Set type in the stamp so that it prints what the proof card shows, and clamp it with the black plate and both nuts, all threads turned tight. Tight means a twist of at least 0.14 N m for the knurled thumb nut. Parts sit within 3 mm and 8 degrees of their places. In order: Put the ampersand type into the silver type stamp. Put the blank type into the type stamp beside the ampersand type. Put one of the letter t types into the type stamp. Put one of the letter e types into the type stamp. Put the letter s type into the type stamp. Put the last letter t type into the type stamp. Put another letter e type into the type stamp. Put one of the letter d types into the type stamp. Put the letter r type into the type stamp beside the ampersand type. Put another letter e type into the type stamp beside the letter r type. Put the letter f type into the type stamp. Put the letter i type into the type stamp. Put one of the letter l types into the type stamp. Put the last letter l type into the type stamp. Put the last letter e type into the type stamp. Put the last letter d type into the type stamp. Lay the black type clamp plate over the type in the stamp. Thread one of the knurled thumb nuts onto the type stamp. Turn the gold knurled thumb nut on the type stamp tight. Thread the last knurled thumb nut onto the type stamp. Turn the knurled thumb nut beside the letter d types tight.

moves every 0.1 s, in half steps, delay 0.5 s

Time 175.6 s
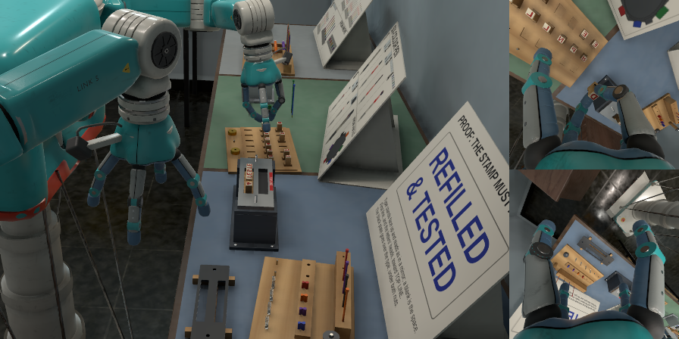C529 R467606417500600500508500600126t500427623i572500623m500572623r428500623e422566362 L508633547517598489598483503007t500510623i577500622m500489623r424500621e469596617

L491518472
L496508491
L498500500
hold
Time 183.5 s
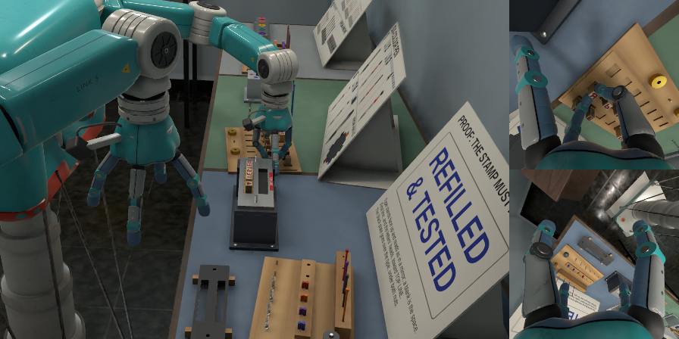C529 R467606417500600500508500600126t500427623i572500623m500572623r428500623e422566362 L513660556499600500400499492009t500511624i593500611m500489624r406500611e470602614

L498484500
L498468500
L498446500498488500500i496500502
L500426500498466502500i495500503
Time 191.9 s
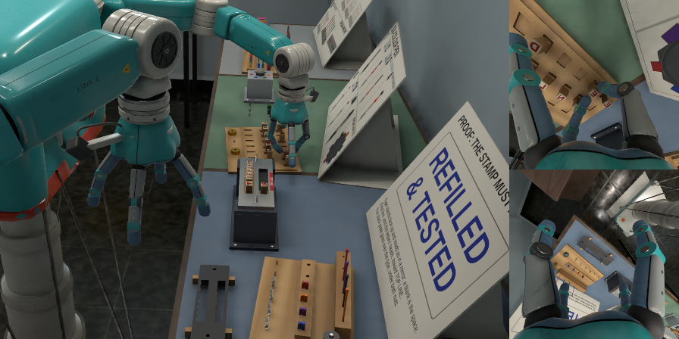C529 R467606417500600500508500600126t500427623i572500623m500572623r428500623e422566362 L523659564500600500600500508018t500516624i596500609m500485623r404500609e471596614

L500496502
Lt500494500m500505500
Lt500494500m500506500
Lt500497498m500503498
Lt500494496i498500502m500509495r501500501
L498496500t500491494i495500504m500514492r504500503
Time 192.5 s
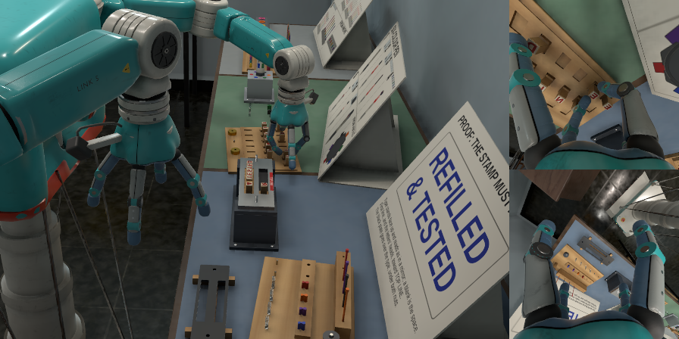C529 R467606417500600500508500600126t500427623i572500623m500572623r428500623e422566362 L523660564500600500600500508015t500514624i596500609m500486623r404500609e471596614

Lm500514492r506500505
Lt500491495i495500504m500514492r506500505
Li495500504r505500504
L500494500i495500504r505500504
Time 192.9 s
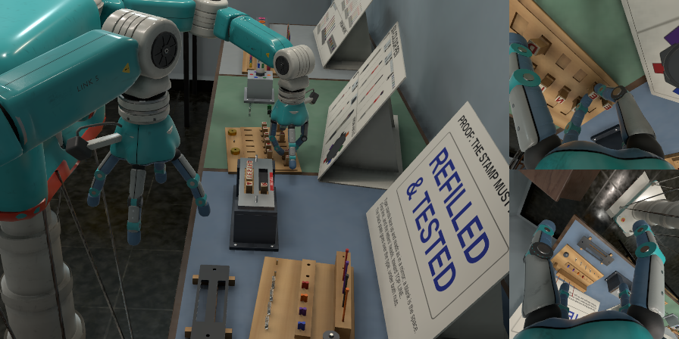C529 R467606417500600500508500600126t500427623i572500623m500572623r428500623e422566362 L523660564500600500600500508009t500510624i596500608m500488624r404500609e471596614

L500492500i495500504r504500503
L500484502i494500504r503500502
L500468502
L498444500i495500503
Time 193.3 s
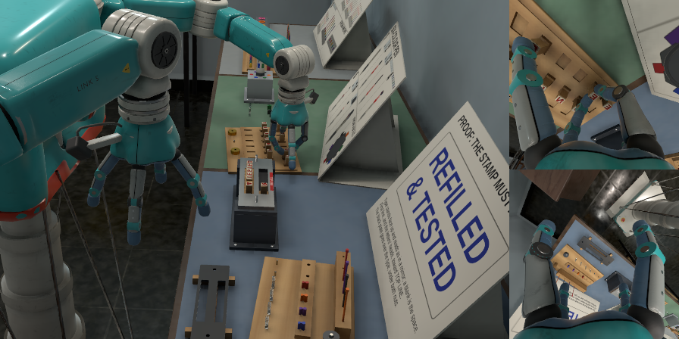C529 R467606417500600500508500600126t500427623i572500623m500572623r428500623e422566362 L523660564500600500600500508007t500510623i591500612m500489623r410500614e471596614

L496418497500500502500i495500503r502500501
L495410483499500506500
L489412461496502509500i496500502r503500501
L486430436496504511500r503500502
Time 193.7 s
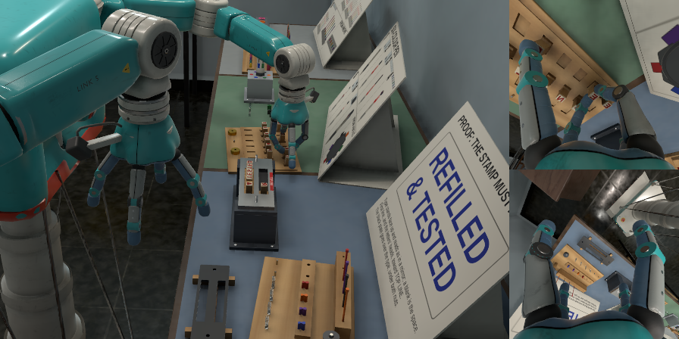C529 R467606417500600500508500600126t500427623i572500623m500572623r428500623e422566362 L523658564500600500600500508007t500510623i586500617m500489623r415500617e471594614

L481450417498504512500i498500501r504500502
L477470404498504510500i497500501r504500502
L478484400496504509500r502500501
L477492398496504511500r502500501
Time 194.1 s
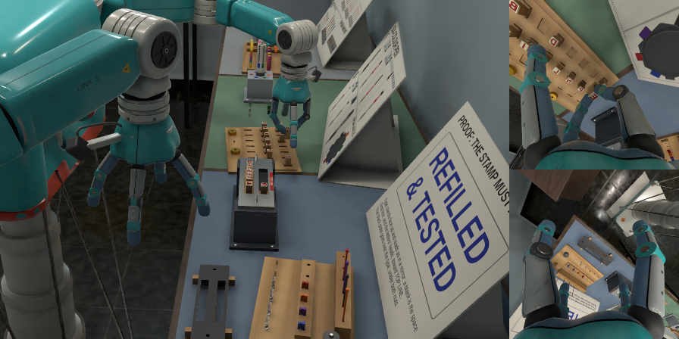C529 R467606417500600500508500600126t500427623i572500623m500572623r428500623e422566362 L522641561497600499600503507007t500510623i581500620m500489623r417500618e473587613

L474496399496502511500
L474498399496502509500
L476498400496504509500
L478500400496504509500
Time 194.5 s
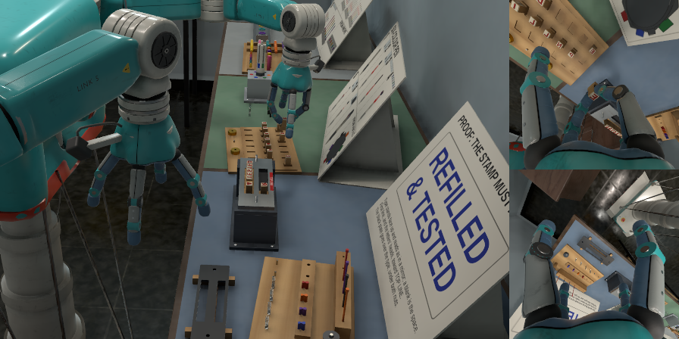C529 R467606417500600500508500600126t500427623i572500623m500572623r428500623e422566362 L518633543489599497599511504007t500510623i578500621m500489623r421500621e480585599

L479506405497502507500
L482512421
L488520447
L491518472498500500500
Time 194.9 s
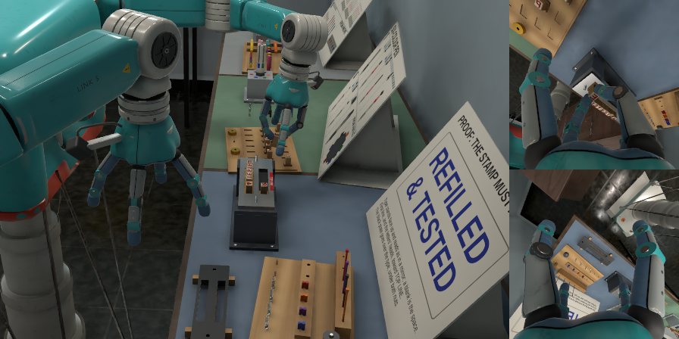C529 R467606417500600500508500600126t500427623i572500623m500572623r428500623e422566362 L514632523482598495598518502007t500510623i576500621m500489623r422500621e483586586

L496508491
L498500500
hold
hold
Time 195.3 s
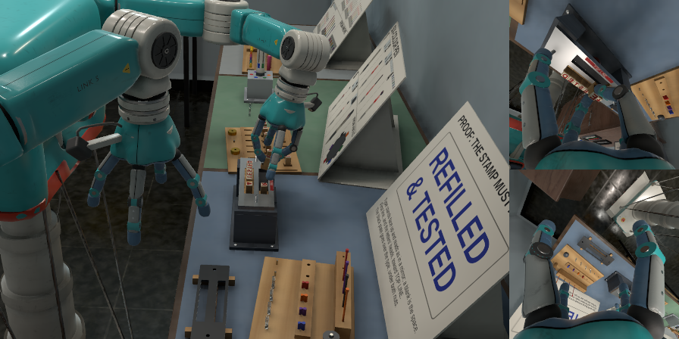C529 R467606417500600500508500600126t500427623i572500623m500572623r428500623e422566362 L509635502476597494597524499007t500510623i576500621m500489623r422500621e484588566

L498506498
L499516496
L498516498
L500510498
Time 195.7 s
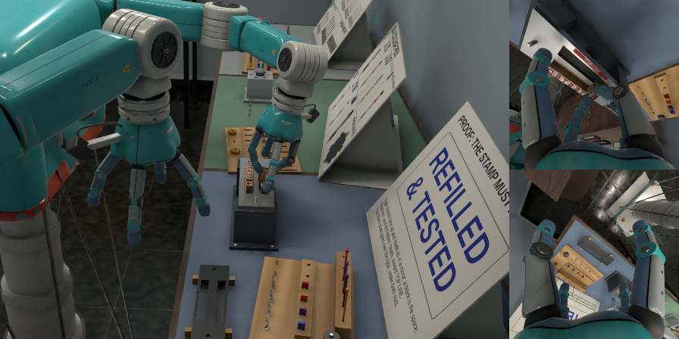C529 R467606417500600500508500600126t500427623i572500623m500572623r428500623e422566362 L509637499476597493597524499007t500510623i576500621m500489623r422500621e484589566

L504502499500500498500
L506498499501500494500
L502498498500500488500
L496500499499500482500
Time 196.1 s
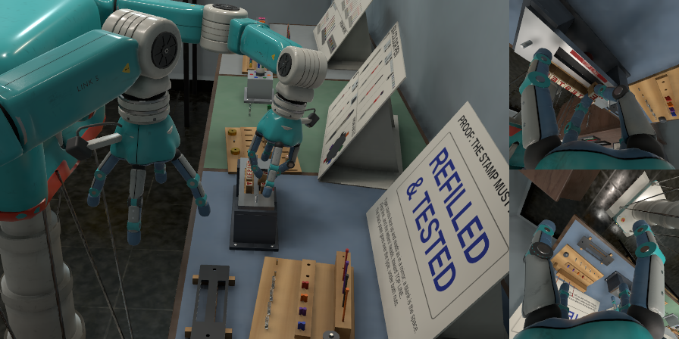C529 R467606417500600500508500600126t500427623i572500623m500572623r428500623e422566362 L509640499476597493597524499007t500510623i576500621m500489623r422500621e484590565

L492502499500498480500
L491500496500498480500
L493498495501500486500
L494498497
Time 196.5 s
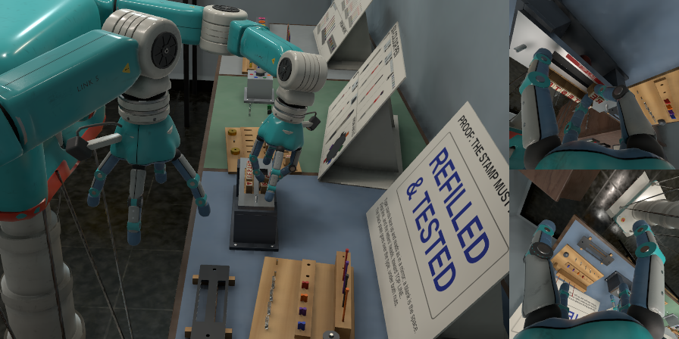C529 R467606417500600500508500600126t500427623i572500623m500572623r428500623e422566362 L510641498480598493598520499007t500510623i576500621m500489623r422500621e484590565

L494498497500500498500
hold
hold
L498496500t500493496i499500500m500510495
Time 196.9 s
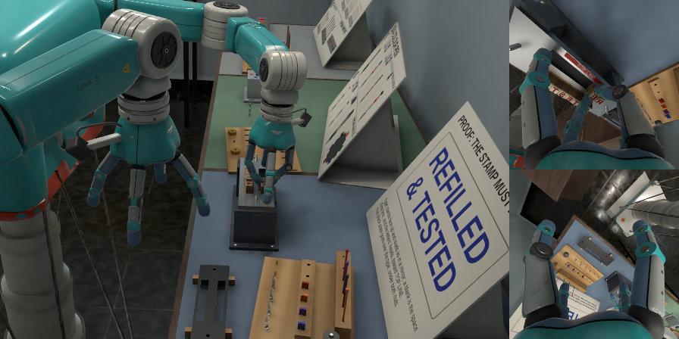C529 R467606417500600500508500600126t500427623i572500623m500572623r428500623e422566362 L509642498493600493600507500007t500510623i576500621m500489623r422500621e484590568

L500496500500500502500t500498499m500503499
Lt500501500i501500500m500499500
L500494502500500502500t500502500i501500500m500498500
L498494502500500502500t500502500m500498500
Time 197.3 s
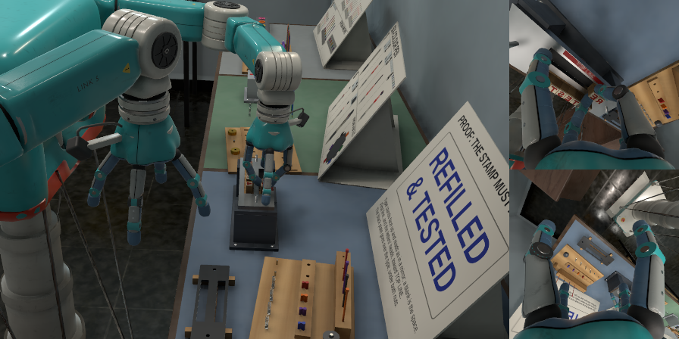C529 R467606417500600500508500600126t500427623i572500623m500572623r428500623e422566362 L508642497495600493600505500007t500510623i576500621m500489623r422500621e484589568

L498494500500500502500
L498490500
L498486500t500502500i509500495r492500495
L500482500i513500493r489500493
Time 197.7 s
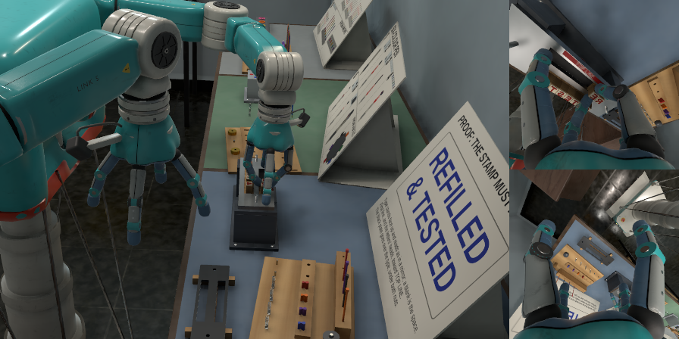C529 R467606417500600500508500600126t500427623i572500623m500572623r428500623e422566362 L508642498493600493600507500011t500512624i577500621m500488623r422500621e484589568

L500478502500500498500i515500490r489500493
L498472520i511500492r489500492
L495470546i505500496r492500494
L498476577m500499500r493500495
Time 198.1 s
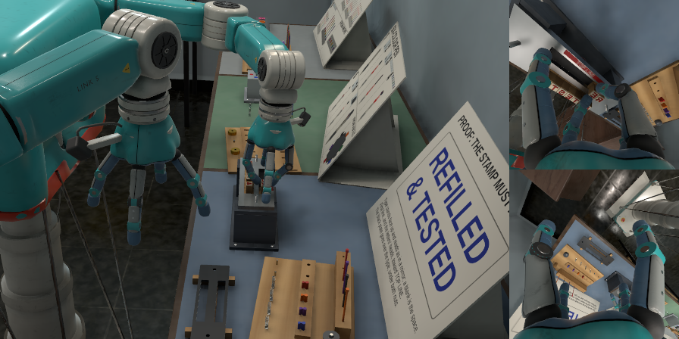C529 R467606417500600500508500600126t500427623i572500623m500572623r428500623e422566362 L508641498492599493600508500013t500513624i578500621m500486623r421500621e484589568

L499486600502498500500
L500492608504498499500i503500497r498500498
L500494608504498499500i503500497e481502592
L500494606504498499500i503500497
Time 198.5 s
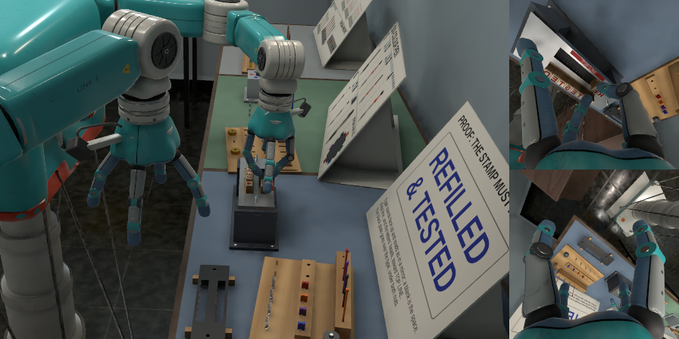C529 R467606417500600500508500600126t500427623i572500623m500572623r428500623e422566362 L508637500493600493600507500015t500514623i591500613m500486623r410500613e484587570

L500496606504498499500r499500499
L502496608502498498500
L502498610502496498500
L502496610505496497500
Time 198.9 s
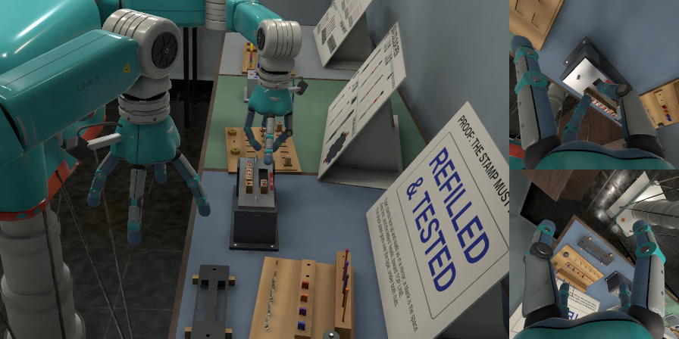C529 R467606417500600500508500600126t500427623i572500623m500572623r428500623e422566362 L508634522494600495600506501015t500514623i593500611m500486623r405500609e483585588

L502496608
L502496606504498499500
L502496606504498499500
L500496606504498499500
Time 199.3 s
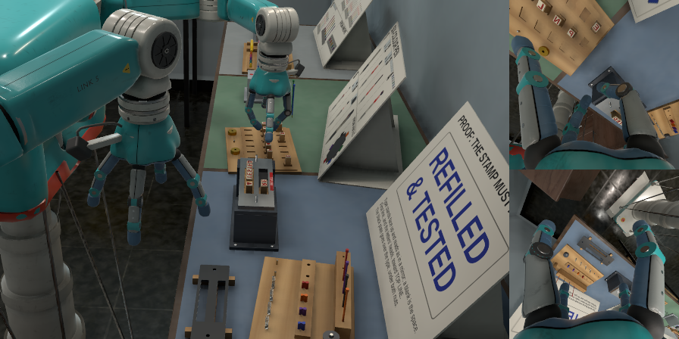C529 R467606417500600500508500600126t500427623i572500623m500572623r428500623e422566363 L509634545496600497600504503016t500514623i593500611m500486623r404500608e476585607

L498502606505498497500
L499516602505498497500
L501536594
L499562571502498498500
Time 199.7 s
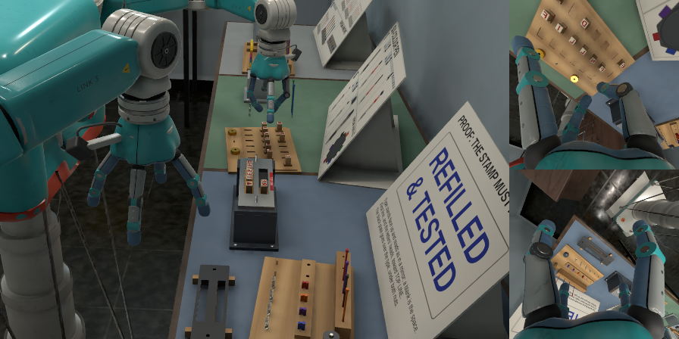C529 R467606417500600500508500600126t500427623i572500623m500572623r428500623e422566363 L510634569497600500600503505016t500514623i593500611m500486623r404500608e466583623

L498578544
L498570522502498498500
L499552506
L498526500
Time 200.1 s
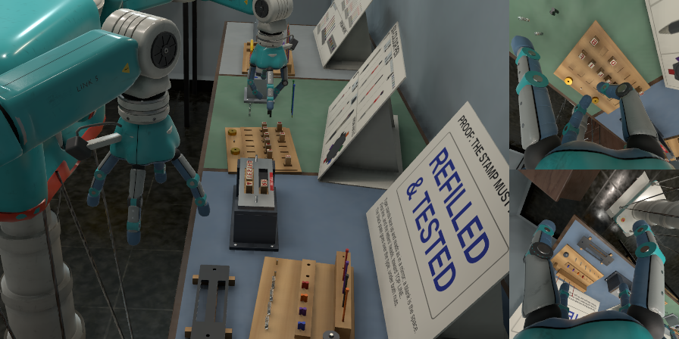C529 R467606417500600500508500600126t500427623i572500623m500572623r428500623e422566363 L510639594499600502600501507016t500514623i593500611m500486623r404500608e452581636

hold
hold
hold
L498508500t500502500m500498500
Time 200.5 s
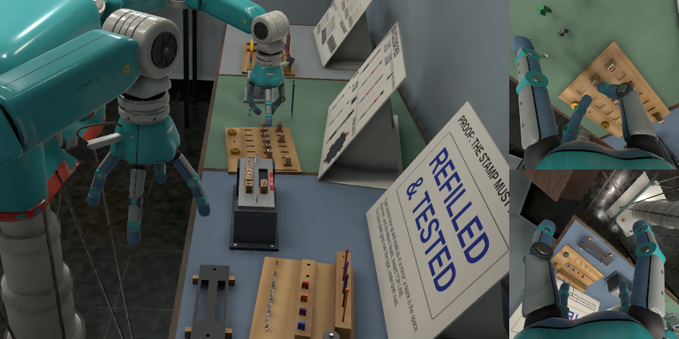C529 R467606417500600500508500600126t500427623i572500623m500572623r428500623e422566363 L510654600500600504600500508016t500514623i593500611m500486623r404500608e450587637

L498520500
L500520500
L500512500
hold
hold
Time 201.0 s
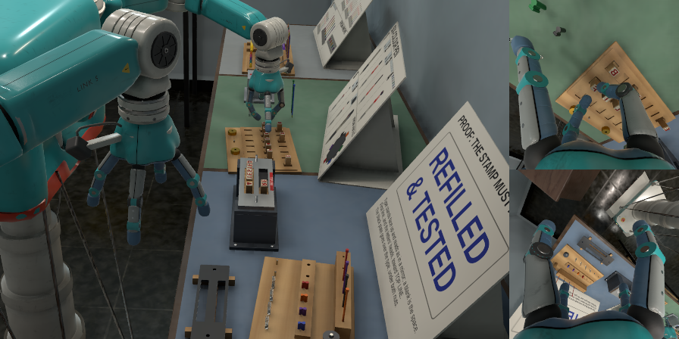C529 R467606417500600500508500600126t500427623i572500623m500572623r428500623e422566363 L510655600500600504600500508016t500515623i593500611m500486623r404500608e450587637

hold
L500498500t500494500m500505500
hold
L500496502t500494500m500506500
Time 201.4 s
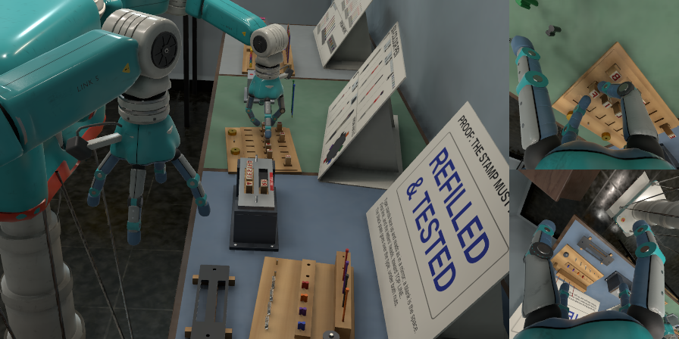C529 R467606417500600500508500600126t500427623i572500623m500572623r428500623e422566363 L510660600500600504600500508019t500516624i593500611m500484623r404500608e450589637

Lt500494500m500506500
Lt500498499m500502499
Lt500495497i502500498m500507496r501500501
Lt500492494i500500499m500512492r504500503
Lt500490494i497500502m500515491r505500504
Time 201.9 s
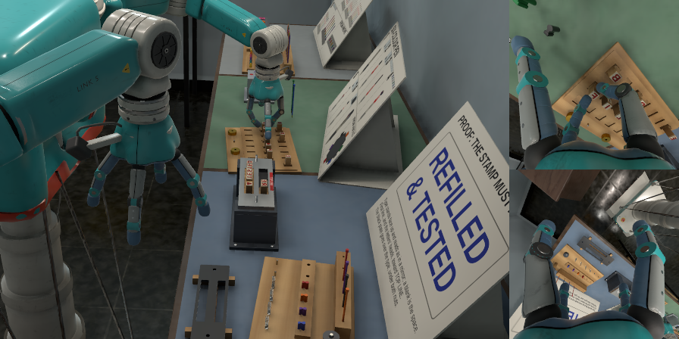C529 R467606417500600500508500600126t500427623i572500623m500572623r428500623e422566363 L510660600500600504600500508011t500512624i593500611m500487624r404500608e451589637

Lt500491495i496500503m500514492r505500504
L498496500i496500503r505500504
L498496500m500513493r505500504
L498494500i499500501r505500504
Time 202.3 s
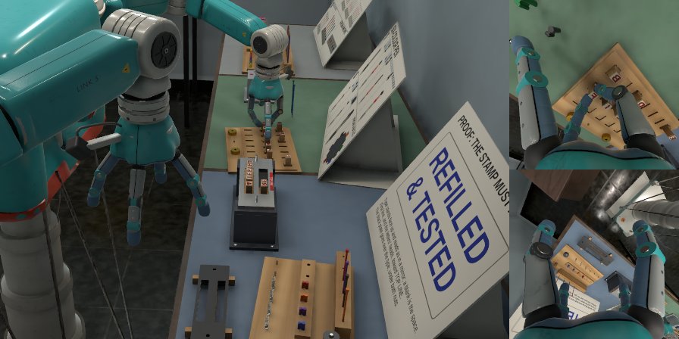C529 R467606417500600500508500600126t500427623i572500623m500572623r428500623e422566363 L510660600500600504600500508009t500510624i593500611m500488624r404500608e451589637

L498484500
L500466500r505500504
L500438498r506500504
L499412496500502502500
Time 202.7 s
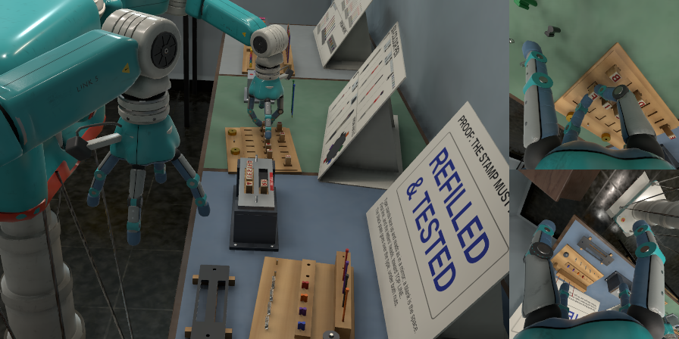C529 R467606417500600500508500600126t500427623i572500623m500572623r428500623e422566363 L510659600500600503600500508007t500510623i586500617m500489623r407500611e450589637

L496402479499502506500r506500504
L497408451497502507500r506500503e522466482
L498428422497502507500r506500503
L500454402497502507500r506500503
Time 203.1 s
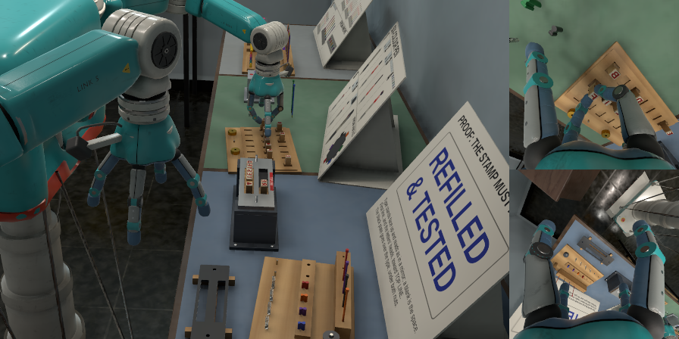C529 R467606417500600500508500600126t500427623i572500623m500572623r428500623e422566363 L510655600500600504600500508007t500510623i585500618m500489623r412500615e450586637

L500478392496502509500r505500503
L500492390496502509500
L499498388497502507500
L497498389497502507500
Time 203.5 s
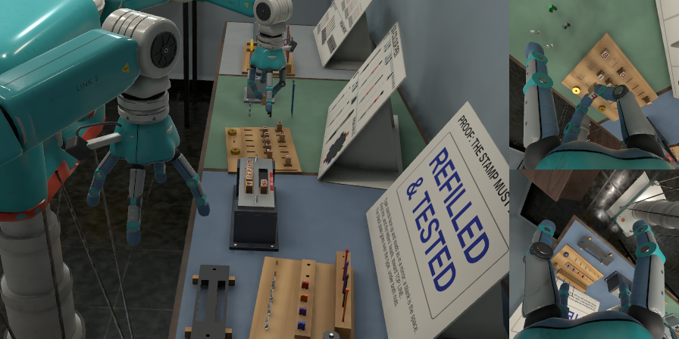C529 R467606417500600500508500600126t500427623i572500623m500572623r428500623e422566363 L510636593496600502600503507007t500510623i585500618m500489623r419500619e455579634

L498498392495502507500
L500496392495502507500
L500496392495504507500
L497498389497504507500
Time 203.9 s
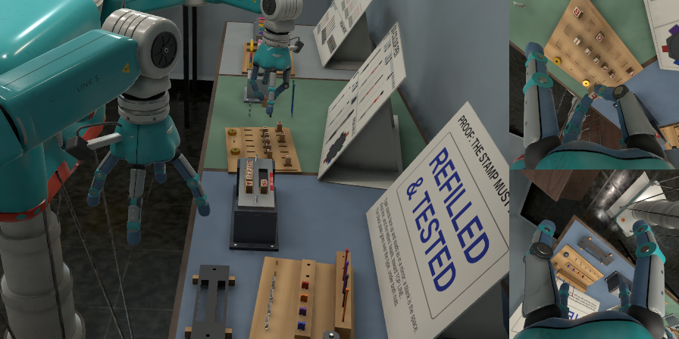C529 R467606417500600500508500600126t500427623i572500623m500572623r428500623e422566363 L510632569490599500599510505007t500510623i585500618m500489623r424500622e468582621

L497500389497502507500
L497500385495502507500
L497502387495502507500
L494508393
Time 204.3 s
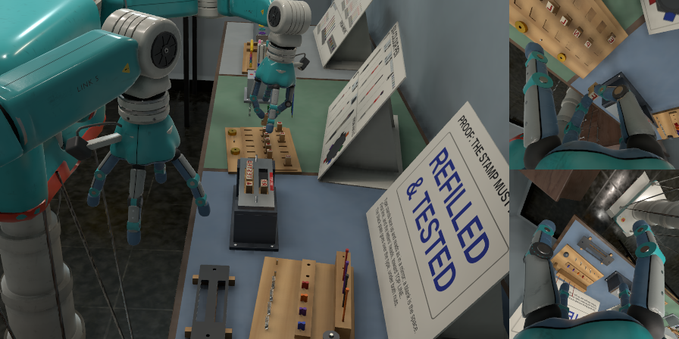C529 R467606417500600500508500600126t500427623i572500623m500572623r428500623e422566363 L510632548485599497599515503007t500510623i585500618m500489623r425500622e476584609

L494516411498500502500
L495522440
L496520467
L498508487
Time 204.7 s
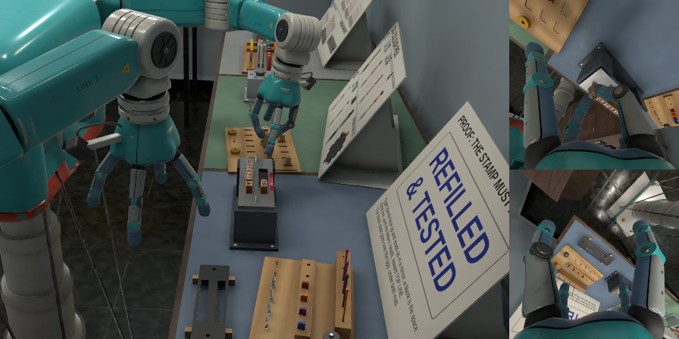C529 R467606417500600500508500600126t500427623i572500623m500572623r428500623e422566363 L510632524478598495598522500007t500510623i585500618m500489623r425500622e483586588

hold
hold
L498504498
L499512496
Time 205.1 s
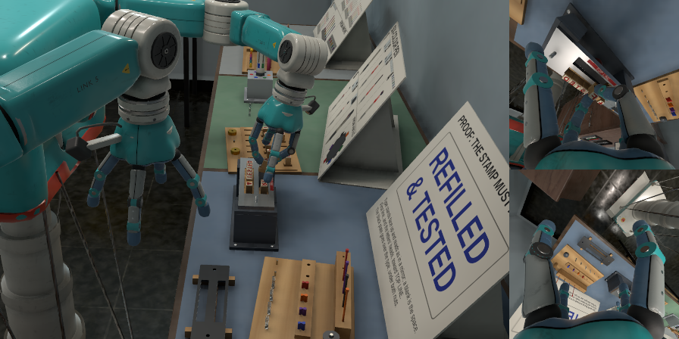C529 R467606417500600500508500600126t500427623i572500623m500572623r428500623e422566363 L509636504476597493597524499007t500510623i585500618m500489623r425500622e485588570

L499512496
L500506498
L504502499500500498500
L506498499501500496500
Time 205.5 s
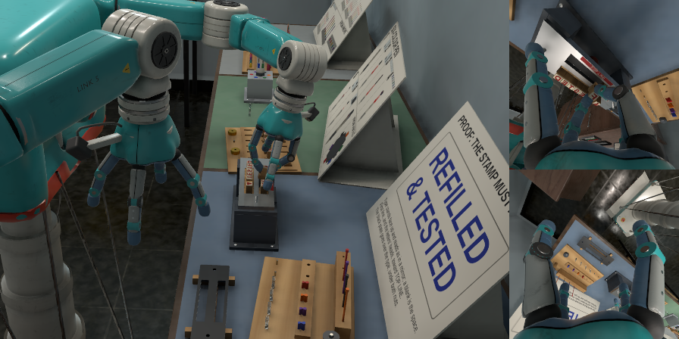C529 R467606417500600500508500600126t500427623i572500623m500572623r428500623e422566363 L509638503476597493597524500007t500510623i585500618m500489623r425500622e484589569

L500496498500500488500
L494498499500500480500
L492500499500500478500
L491502496499500482500
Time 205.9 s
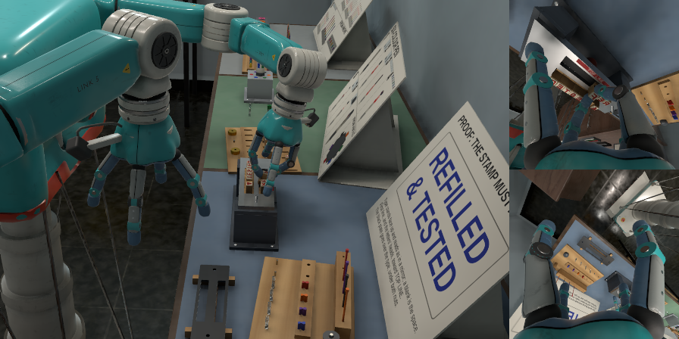C529 R467606417500600500508500600126t500427623i572500623m500572623r428500623e422566363 L509641502476597493597524500007t500510623i585500618m500489623r425500622e484590568

L493500495500498488500
L495498495500498492500
hold
hold
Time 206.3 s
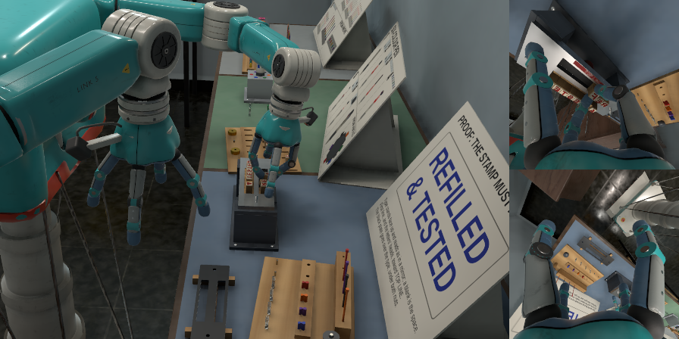C529 R467606417500600500508500600126t500427623i572500623m500572623r428500623e422566363 L509641502486599493599514499007t500510623i585500618m500489623r425500622e484589571

hold
L498496502500500502500t500495498m500507497
Lt500501500m500501500
L498496500500500502500t500501500m500498500
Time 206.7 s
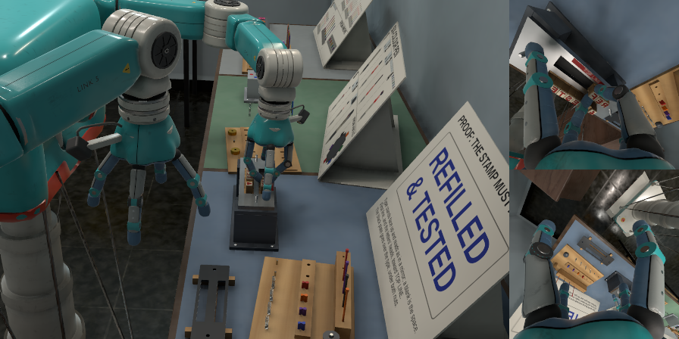C529 R467606417500600500508500600126t500427623i572500623m500572623r428500623e422566363 L508642501495600493600505500007t500510623i585500618m500489623r425500622e484589572

L498494500t500503500m500497500
L498494502502502502500
L498494502
L498490500500500502500i505500497r491500495
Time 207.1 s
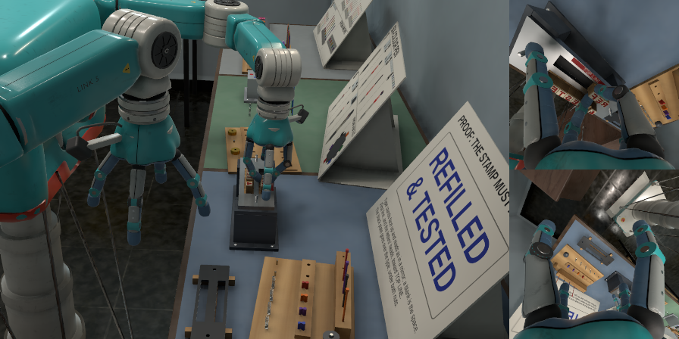C529 R467606417500600500508500600126t500427623i572500623m500572623r428500623e422566363 L508642501494600493600506500008t500510623i585500618m500489623r425500622e484589572

L498486500i508500494r486500492
L500482500t500501500r485500491
L499478504500500498500i504500497r489500492
L500472522500502498500i504500497r493500494
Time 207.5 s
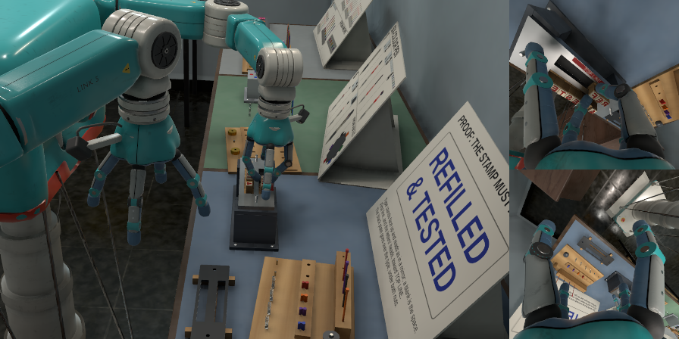C529 R467606417500600500508500600126t500427623i572500623m500572623r428500623e422566363 L508642501493600493600507500013t500513624i585500618m500486623r425500622e484589572

L500470545500510498500i504500497
L499476571498532498500
L499484589497556495500i503500497
L501490592497572493500
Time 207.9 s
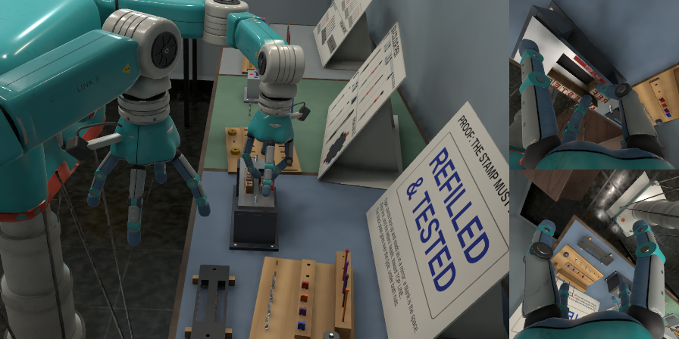C529 R467606417500600500508500600126t500427623i572500623m500572623r428500623e422566363 L508640501492599493600508500014t500514624i590500614m500486623r413500616e485588571

L502494586497582493500
L500496584497586493500
L501496582497586493500
L501496582499586494500
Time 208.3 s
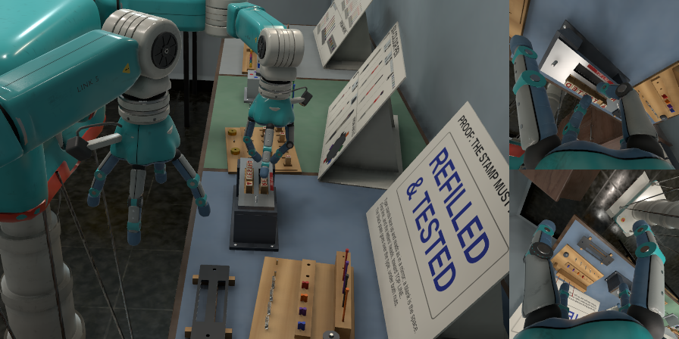C529 R467606417500600500508500600126t500427623i572500623m500572623r428500623e422566363 L508634513493600494598505483015t500514624i594500610m500486623r409500613e483585585

L501496582499586496500
L500494586499586496500
L499494589499586496500
L500496587499586496500
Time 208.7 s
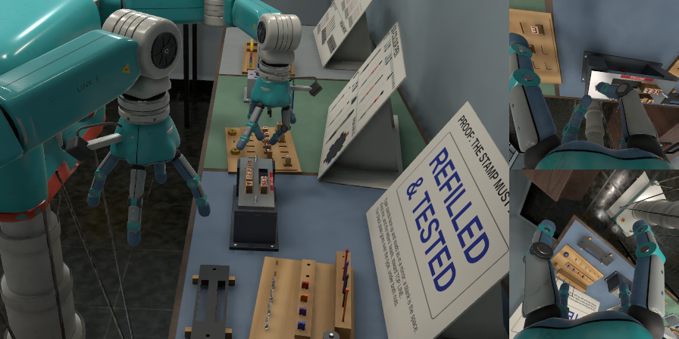C529 R467606417500600500508500600126t500427623i572500623m500572623r428500623e422566363 L509634529495600494576500435015t500514624i596500609m500486623r409500613e480585598

L500498586499586496500
L500498584499586496500
L500498584501588496500
L498502583501586496500
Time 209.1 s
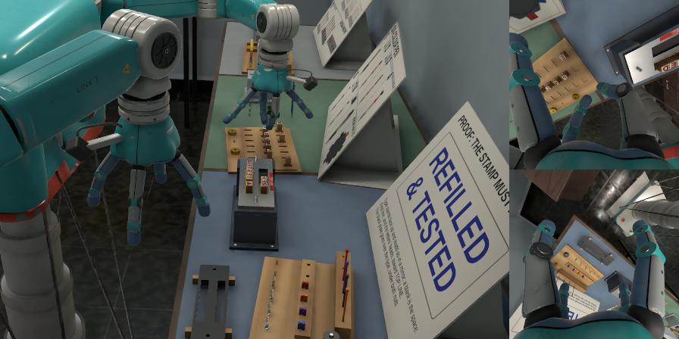C529 R467606417500600500508500600126t500427623i572500623m500572623r428500623e422566363 L509633550496600496514497401015t500514624i596500609m500486623r409500613e472584615

L500508584501588496500
L502520578501588496500
L501534567503584496500
L502558551502570498500
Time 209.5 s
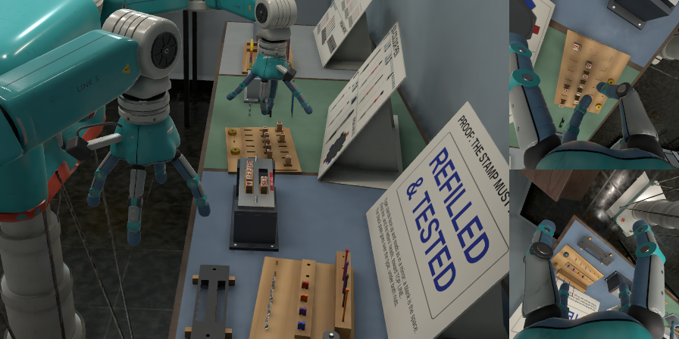C529 R467606417500600500508500600126t500427623i572500623m500572623r428500623e422566363 L510634569498600497452496413015t500514624i596500609m500486623r409500613e463583626

L504574531500552500500
L503570517500530498500
L499552506500512498500e500514500
L498524502
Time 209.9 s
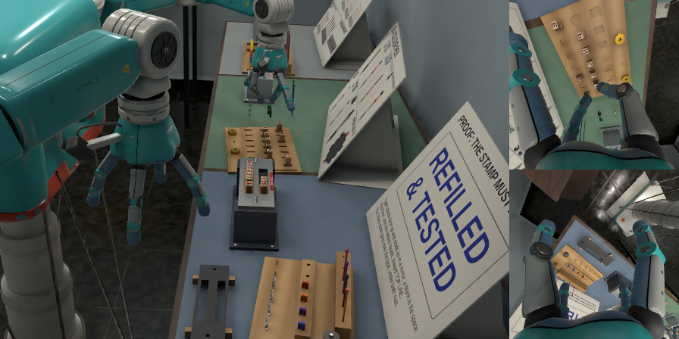C529 R467606417500600500508500600126t500427623i572500623m500572623r428500623e422566363 L510638586499600499408499460015t500514624i596500609m500486623r409500613e454583634

L498504500
hold
L498496500
L498498500t500502500m500498500
